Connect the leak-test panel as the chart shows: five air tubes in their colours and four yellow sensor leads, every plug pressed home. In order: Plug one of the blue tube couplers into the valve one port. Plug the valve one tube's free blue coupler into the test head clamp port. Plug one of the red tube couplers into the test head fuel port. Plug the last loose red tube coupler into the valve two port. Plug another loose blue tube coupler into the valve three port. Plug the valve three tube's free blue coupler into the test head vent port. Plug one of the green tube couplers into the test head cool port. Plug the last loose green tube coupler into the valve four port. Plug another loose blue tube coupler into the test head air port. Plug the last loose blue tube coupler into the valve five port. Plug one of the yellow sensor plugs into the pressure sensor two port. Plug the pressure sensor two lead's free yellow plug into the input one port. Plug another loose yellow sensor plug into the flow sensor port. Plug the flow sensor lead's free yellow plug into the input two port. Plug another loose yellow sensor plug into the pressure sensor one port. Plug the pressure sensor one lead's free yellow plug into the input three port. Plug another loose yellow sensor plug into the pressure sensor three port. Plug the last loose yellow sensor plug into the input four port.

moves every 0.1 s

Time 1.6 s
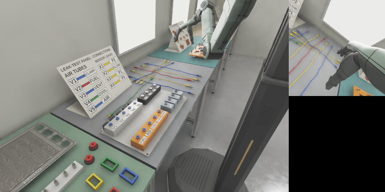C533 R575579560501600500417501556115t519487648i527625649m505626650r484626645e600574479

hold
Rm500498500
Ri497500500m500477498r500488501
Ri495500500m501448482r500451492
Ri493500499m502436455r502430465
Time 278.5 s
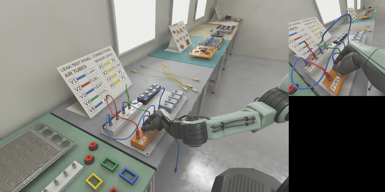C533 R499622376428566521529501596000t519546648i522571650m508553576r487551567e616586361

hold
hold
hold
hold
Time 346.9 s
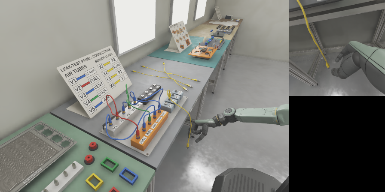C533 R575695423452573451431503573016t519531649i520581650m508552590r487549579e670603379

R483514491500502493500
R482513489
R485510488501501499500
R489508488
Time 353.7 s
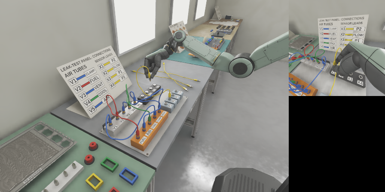C533 R507597451479576438411511543000t521542648i522568650m508554576r487552568e613573425

R490528518500508498500t502526490
R495518511500505499500
R499509506
hold
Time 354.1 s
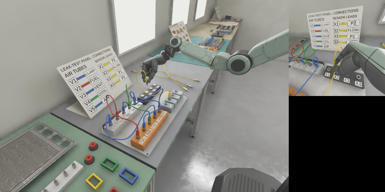C533 R503608458476575439415514551000t520542648i522568650m508554576r487552568e612571427

hold
hold
hold
hold
hold
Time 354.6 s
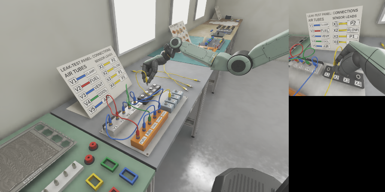C533 R503608458475576439415514551000t519542648i522568650m508554576r487552568e612572426

R493503487502500503500
R487507475503500507500
R487511473503500507500
R489514479503500506500
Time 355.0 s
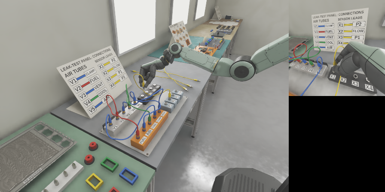C533 R498612449469576443415504552000t519542648i522568650m508554576r487552568e613576421

R493517488501500504500
R498518496500501502500
R500511500
hold
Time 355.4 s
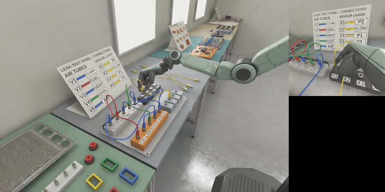C533 R496618447467576443415502552000t519542648i522568650m508554576r487552568e614578418

hold
R501500500
hold
R500500500
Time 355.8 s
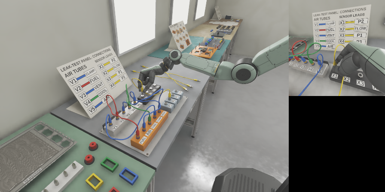C533 R496618447467576444415502552000t519542648i522568650m508554576r487552568e614578418

hold
R500500499
R500502499
R501504500
R501505500
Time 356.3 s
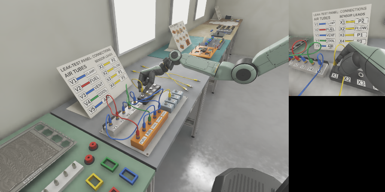C533 R496618447467576444415502552000t519542648i522568650m508554576r487552568e615578418

R500505500
R499504500
R500505500
R500506500
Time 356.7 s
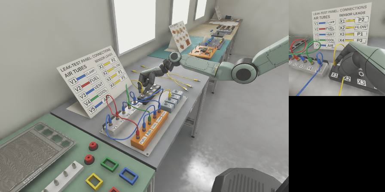C533 R496620447467575443415501552000t519542648i522568650m508554576r487552568e614578418

R500507500
R500507500
R499500500500500500500
R500500500
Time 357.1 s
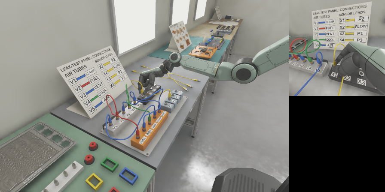C533 R496621447466575443415501552000t520542648i522568650m508554576r487552568e614578418

hold
hold
R500500500
hold
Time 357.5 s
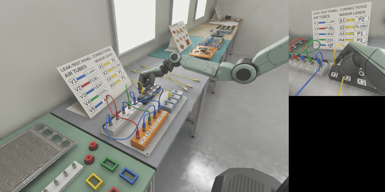C533 R496621447466575443415501552000t519542648i522567650m508554576r487552568e614578418

Rt505526490
R500502500
R500506500
R501509500
R501511499
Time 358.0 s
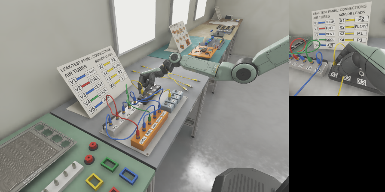C533 R496621447466575443415501552000t521542648i522567650m508554576r487552568e614578418

R500511499
R500510499
hold
hold
R501508499
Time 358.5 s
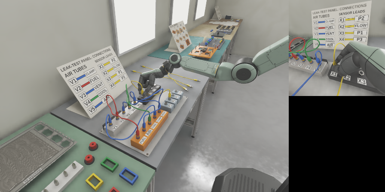C533 R496623447466575444415501552000t521542648i522567650m508554576r487552568e614578418

R501509499
hold
Rt501526490
R500509498
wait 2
R500506499
R501503499
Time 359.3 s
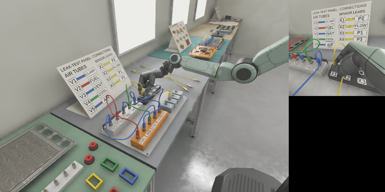C533 R496622447466575444415501552000t521542648i522567650m508554576r487552568e614578418

R501501499
R500499499
hold
hold
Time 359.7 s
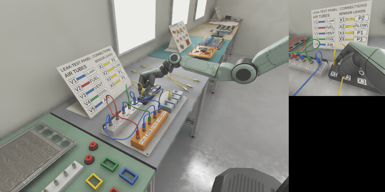C533 R496622447466575444415501552000t520542648i522568650m508554576r487552568e614578418

Rt502520493i503480492
Rt501507498i501493498
Rt500499500i500501500
hold
Rt500499500
Ri500500499
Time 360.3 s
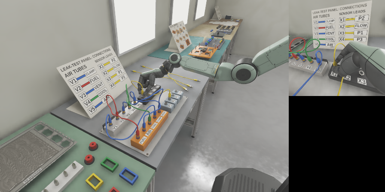C533 R496622447466575444415501552003t519540649i522570650m508554576r487552568e614578418

Rt501497500i500502500
Rt500493500i499508500m500499503r500498503
Ri499509500m500499504r500497507
Rt500497500i499506500m500499509r500497508
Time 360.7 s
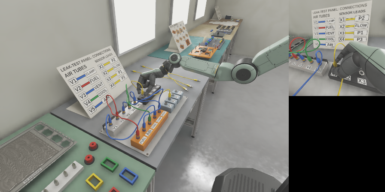C533 R496622447466575443415501552012t520534649i521576650m508553579r487550571e614578418

Rm500500505r500498507
Rt500501500i500499500r500499505
Ri500499500m500500503
Rr500500502
R501498501
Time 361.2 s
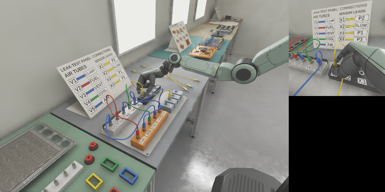C533 R496622447466575443415501552012t520534649i521578650m508553586r487548579e614578418

R503492505m500500503
R506484510
R509476515500500499500
R511470519501502499500t500498500i500502500m499500501
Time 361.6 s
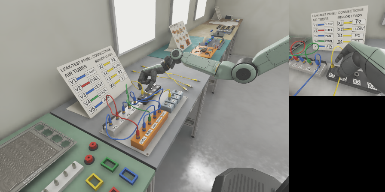C533 R499616451467576444415502553012t520534649i521578650m508553589r487548579e616578420

R512464521503507498500t500497500i499503500
R514460521505511496500t500497500m500500501
R515456522506513496500
R515455523506513495500i500501500
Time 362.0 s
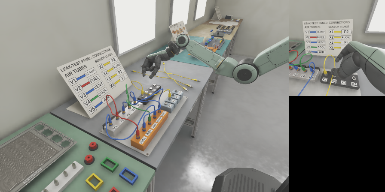C533 R505598461462581455424501565016t519531649i520580650m508553590r487548579e618580420

R514455524505513495500
R513455524505514494500
R513455524505514494500
R515458522505514494500
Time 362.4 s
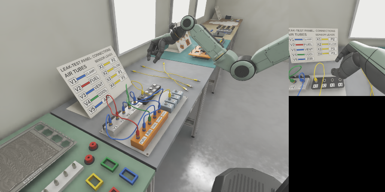C533 R511581471460586468438501578017t519531649i520581650m508553590r487548579e614576423

R520468519505515493500
R525482514504516493500
R532502507503517494500
R537519500502517495500
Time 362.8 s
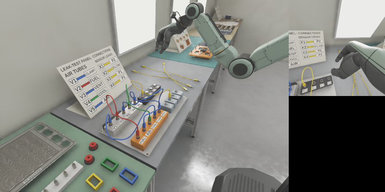C533 R521570479462591482458500591017t520531649i520581650m508553590r487548579e614576422

R539528496501517495500
R540532495501517495500
R541534495501517495500
R541534495501517495500
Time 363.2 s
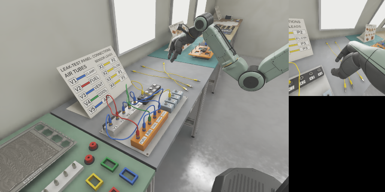C533 R541584477465594495487501599017t520531649i520581650m508553590r487548579e624587412

R540534494500517495500
R539534494500517495500
R538533496500517495500
R537533498499517495500
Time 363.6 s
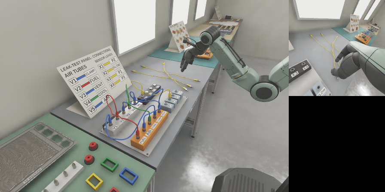C533 R559598475470595504514500599017t520531649i520581650m508553590r487548579e635594403

R531531501499517494500
R523527504498517493500
R516524508498517493500
R511522512498517493500
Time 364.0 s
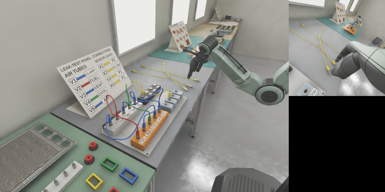C533 R571610477480598508539501592017t520531649i520581650m508553590r487548579e638596401

R509520513497517492500
R507518514497516493500
R507518514496516493500
R508518514496516493500
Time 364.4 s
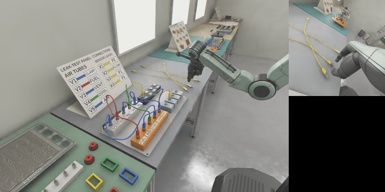C533 R574618482491599507559500581017t520531649i520581650m508553590r487548579e631592407

R507516514496515494500
R506514513496514495500
R504510510498510497500
R503506506499506498500
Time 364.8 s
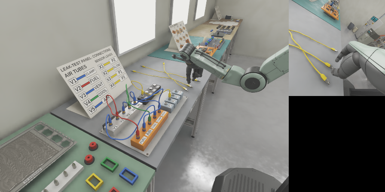C533 R578626488500600501576499565017t520531649i520581650m508553590r487548579e625587413

R502503502
hold
R500500500500500500500
hold
